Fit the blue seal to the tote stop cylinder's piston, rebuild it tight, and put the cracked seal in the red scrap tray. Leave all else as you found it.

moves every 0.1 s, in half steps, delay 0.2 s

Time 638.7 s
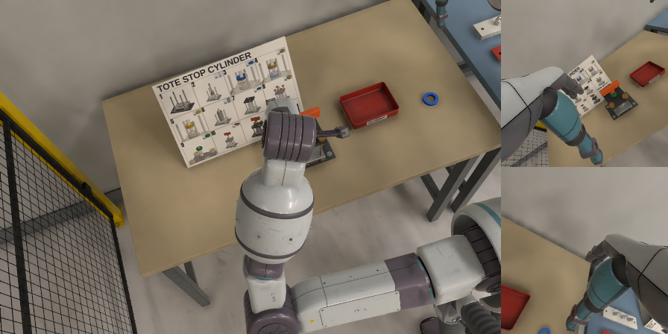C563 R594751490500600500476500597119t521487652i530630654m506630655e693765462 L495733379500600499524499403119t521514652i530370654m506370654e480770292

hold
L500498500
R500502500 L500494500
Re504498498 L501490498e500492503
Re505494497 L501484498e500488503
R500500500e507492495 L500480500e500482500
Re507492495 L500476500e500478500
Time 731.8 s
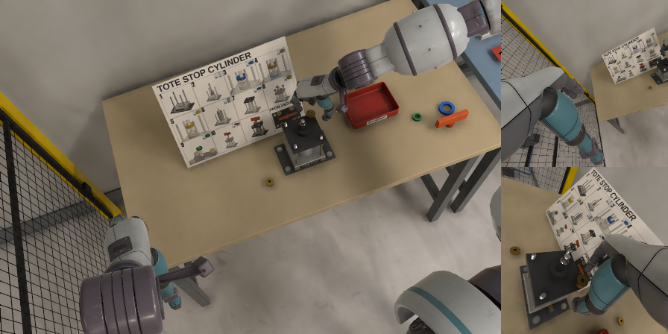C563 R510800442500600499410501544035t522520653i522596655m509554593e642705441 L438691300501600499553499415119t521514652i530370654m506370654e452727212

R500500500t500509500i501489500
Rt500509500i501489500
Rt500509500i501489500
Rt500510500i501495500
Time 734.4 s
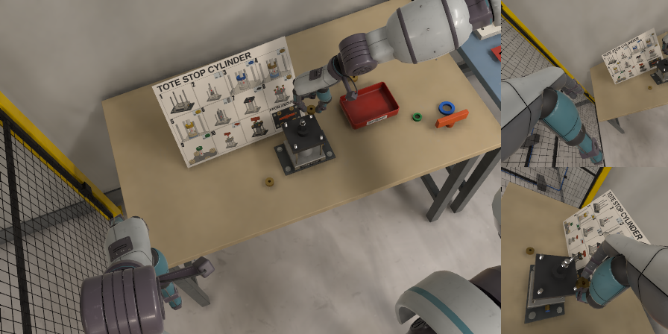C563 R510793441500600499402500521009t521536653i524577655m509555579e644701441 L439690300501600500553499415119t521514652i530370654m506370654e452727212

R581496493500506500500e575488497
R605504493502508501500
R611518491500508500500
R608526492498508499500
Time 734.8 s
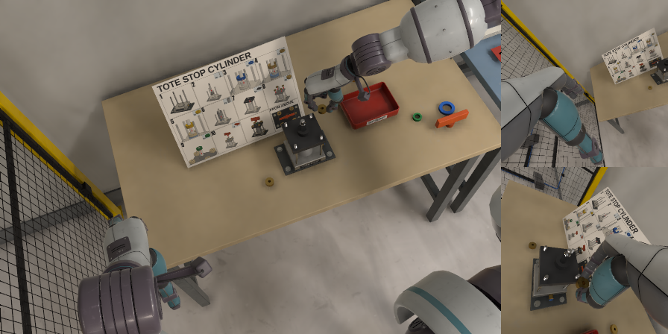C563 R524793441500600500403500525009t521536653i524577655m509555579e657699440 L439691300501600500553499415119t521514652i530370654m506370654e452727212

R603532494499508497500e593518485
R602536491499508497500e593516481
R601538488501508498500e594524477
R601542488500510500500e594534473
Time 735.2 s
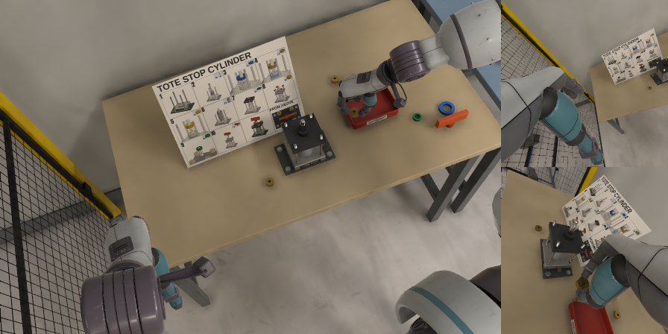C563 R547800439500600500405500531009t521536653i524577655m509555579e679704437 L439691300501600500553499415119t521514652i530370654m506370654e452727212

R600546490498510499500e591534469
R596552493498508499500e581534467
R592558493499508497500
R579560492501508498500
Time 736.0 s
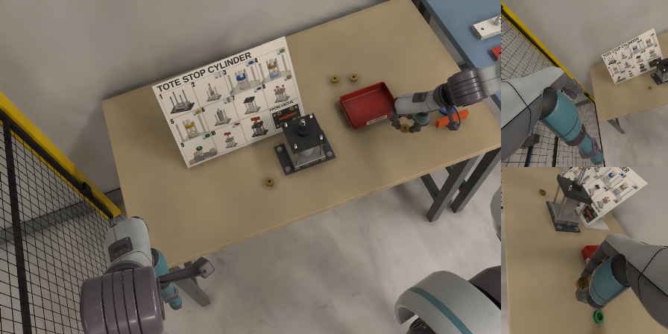C563 R583823436499600500409499542009t521536653i524577655m509555579e712720425 L439690300501600500553500415119t521514652i530370654m506370654e452727212

R509532499t502510498m500501500
R504528500
R502522501
R501522498
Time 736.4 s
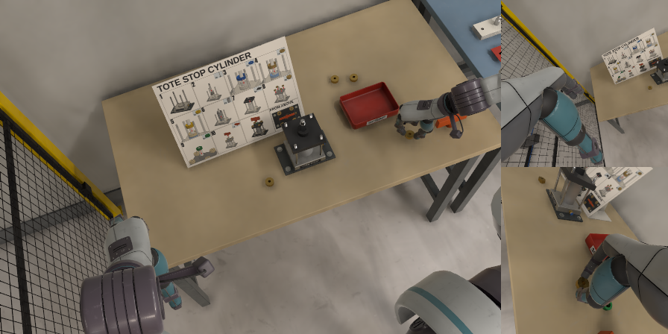C563 R586831436500600500410500544010t522535653i524577655m509556579e712723424 L439691300501600500553499415119t521514652i530370654m506370654e452727212

R500518500
R500512500500502500500
R500504500
hold
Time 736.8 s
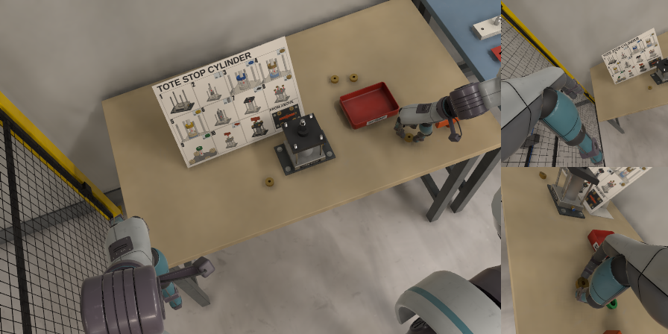C563 R586834436500600500411500545010t522535653i524576655m509556579e711725425 L439690300500600500553499415119t521514652i530370654m506370654e452727212

hold
Rt501508498i501492498
R500500500t500503499i500497499
Rt500499500i500501500
hold
Rt500499500i500501500
R500498500t500499500i500501500
R500482500t500497500i499503500
R500466500t500494500i499508500m500499504
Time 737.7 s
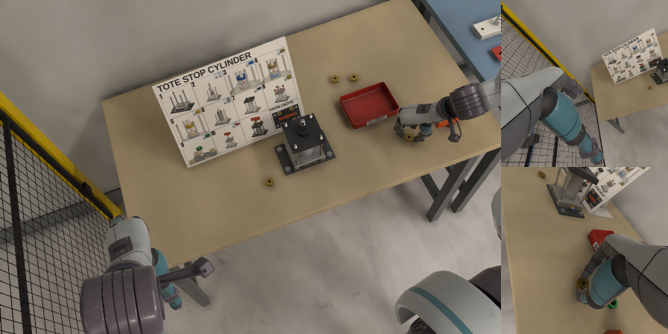C563 R586833436500600500411500545013t522533653i524579655m509556579e711725425 L439690300501600500553499415119t521514652i530370654m506370654e452727212

R500472500t500491500i499511500m500500507
Rt500494500i499508500m500500507
Rt500498500i499504500m500500507
Rm500499506
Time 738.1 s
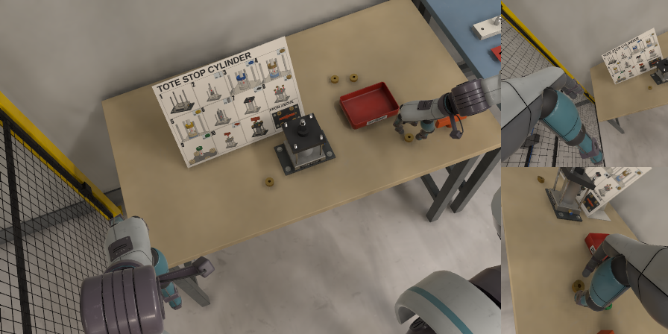C563 R586829436500600500411500545026t522525653i522589655m509555585e713723424 L439690300501600500553499415119t521514652i530370654m506370654e452727212

Rm500500503
Rm500500503
Rt500499500i500502500
Rt499491502i501512502m499501515
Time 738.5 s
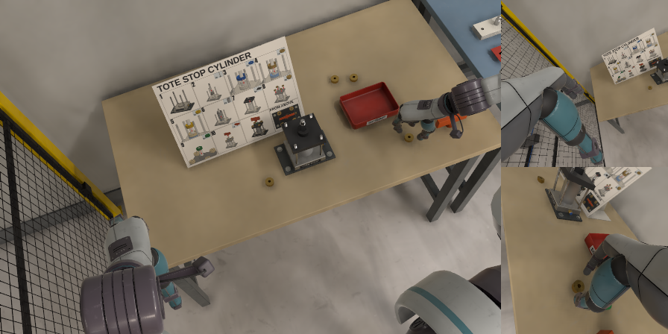C563 R586829436500600500411500545026t522525653i522590655m509555591e713723424 L439690300501600500553499415119t521514652i530370654m506370654e452727212

Rt499477502i505525502m498513539
Rt500471500i510532499m496552557
Rt501472497i509525497m501569545
Ri507514497m502551520
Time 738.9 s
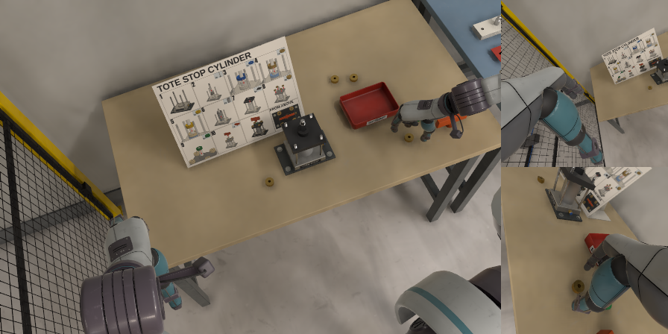C563 R586829436500600500411500545083t521499655i529621656m506586646e713723424 L439690300501600500553499415119t521514652i530370654m506370654e452727212

Rt500491498m503528502
Rm501512499
hold
R494480499500504500500t500504501i500497501m500494500e497486503
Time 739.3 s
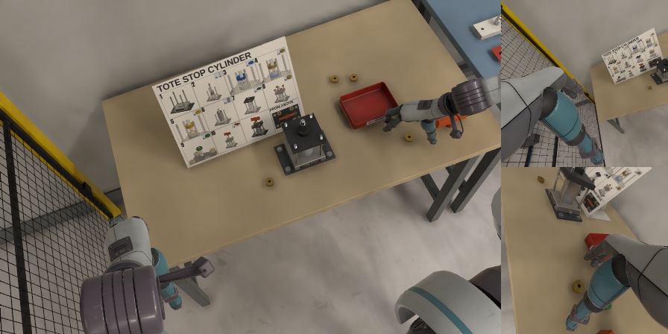C563 R586829436500600500411500545119t521487652i534629654m509627655e713723424 L439690300501600500553499415119t521514652i530370654m506370654e452727212

R481442498500514500500t500507501i500493501m500489500
R461418499500520500500t500510501i500490501m500489500
R443416495500522500500t500511501i500490500m500490500
R430424496500524500500t500511500i500491499m500490500e438476534
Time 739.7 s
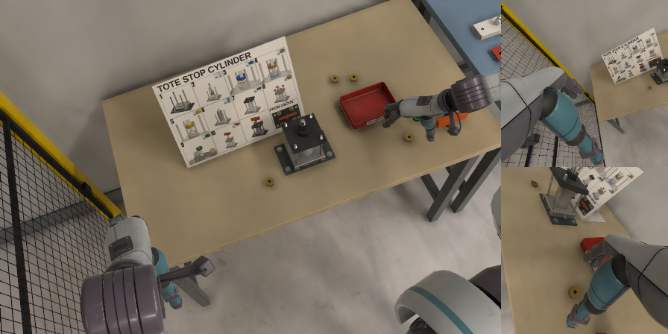C563 R582818436500600500415500552105t522494653i534621655m509619655e711720425 L439690300500600500553499415119t521514652i530370654m506370654e452727212

R420432494502524501500t500511500i500491500m500490500e422472541
R415440494502522501500t500510500i500490500m500490500e408474541
R413446491502522501500t500510500i500490500m500489500e402472541
R411448490502524501500t500510500i500490500m500489500
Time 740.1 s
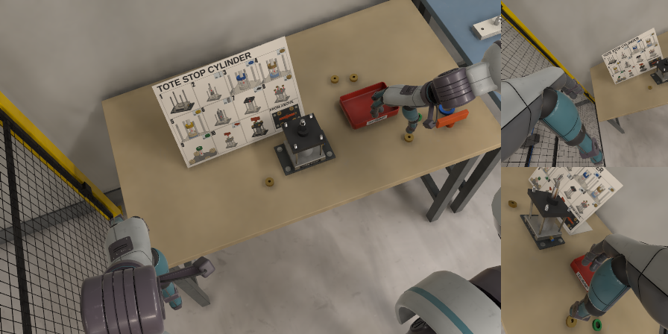C563 R563802434499600501427499568076t522509654i534607655m509605655e696715433 L439691300500600499553499415119t521514652i530370654m506370654e452727212

R408452491502524501500t500509500i500490500m500495500
R405456492502522501500t500508500i500495500m500495500e386476528
R403460493502522501500t500502500i500495500e376476521
R401462493502522501500t500502500e376476515
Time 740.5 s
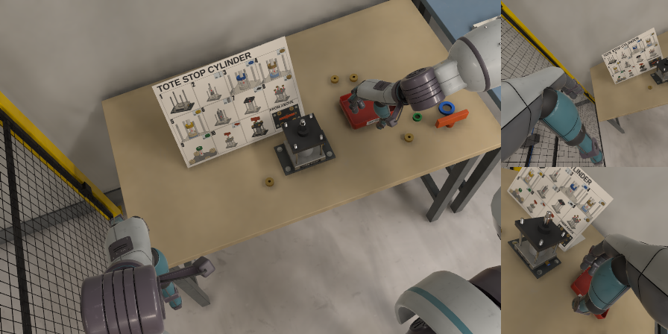C563 R546793433499600501438498578057t522519654i534597655m509597655e672710440 L439690300500600499553499415119t521514652i530370654m506370654e452727212

R400466490502522501500t500502499m500498499e377478508
R400466490502524501500t500509499i500495499m500496499e377482502
R402474491503524499500t499500500i500499500m501500500e378486496
R401480493502522501500t500499501i500501500e378494490
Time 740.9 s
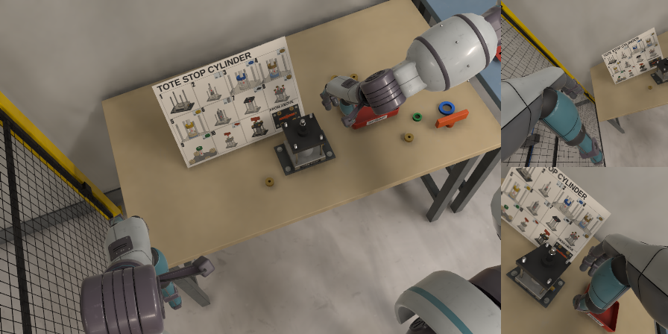C563 R525785431498600502453498588049t522523653i534593655m509593654e646705441 L439690300500600499553499415119t521514652i530370654m506370654e452727212

R405486492502520501500t500497500e387496485
R430510492502516501500t500499500m500501500
R462530497504510502500
R492560499
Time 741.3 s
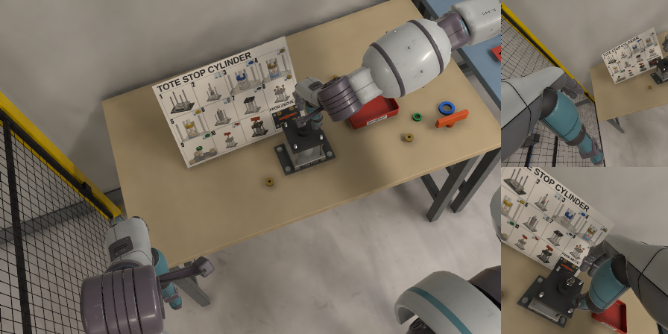C563 R505783429499600503466497594051t521522653i534594655m509594654e623704438 L438690300500600499553499415119t521514652i530370654m506370654e452727212

R501564503e493530501
R502550501
R500524500
hold
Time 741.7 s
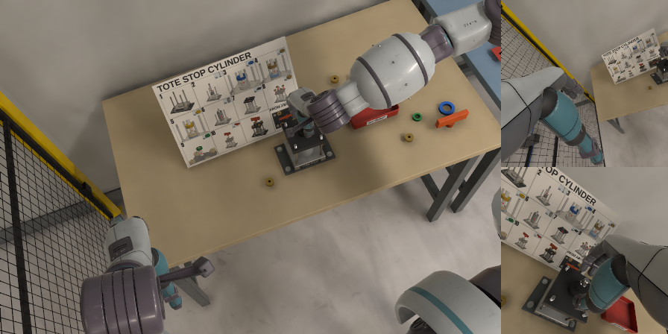C563 R504795429499600503468496595051t521522653i534594655m509594654e619711438 L439690300500600499553499415119t521514652i530370654m506370654e452727212

hold
hold
R502512501
R502524501
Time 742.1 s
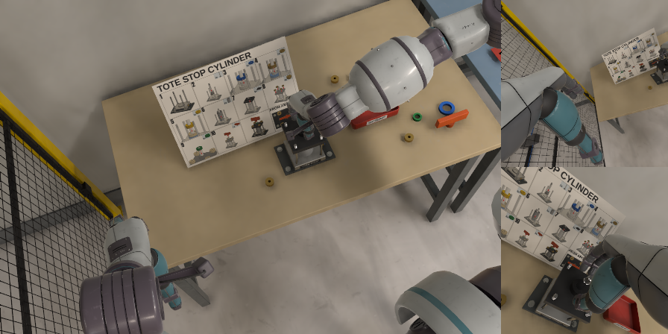C563 R504795429499600504468496595051t521522653i534594655m509594654e619711438 L439690300501600500553499415119t521514652i530370654m506370654e452727212

R502528501
R500520500
R500512500
hold
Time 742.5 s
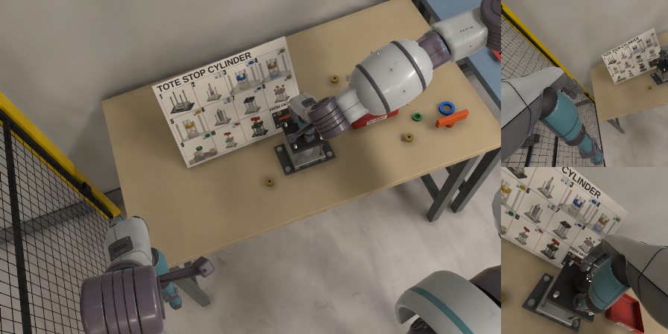C563 R504801429499600504468496595051t521522653i534594655m509594654e619715438 L439690300501600500553499415119t521514652i530370654m506370654e452727212

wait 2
R500502500t500502500i500498500m500498500
R500504500t500506500i500494500m500495500
Rt500509500i500491500m500492500
R500504500500500500500t500512500i500490500m500490500
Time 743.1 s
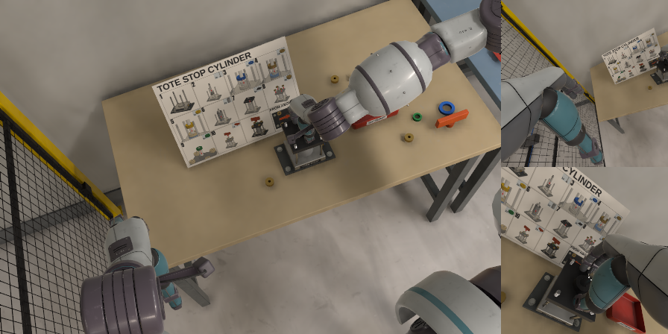C563 R504801429499600503468496595050t521522653i534593655m509593654e619715438 L439690300500600500553499415119t521514652i530370654m506370654e452727212

R499504502t500512500i500490500m500489500
Rt500511500i500494500m500490500
Rt500499500i500499500m500495500
Rt501506498i499496499m499499499
